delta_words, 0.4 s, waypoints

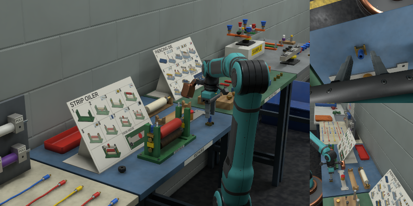R 266 844 2191, 0 100 0, -54 0 -84, 43. Base. Camera 1724, 0 34 94, 100 0 0

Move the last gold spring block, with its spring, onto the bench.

R left 57 up 60 near 140
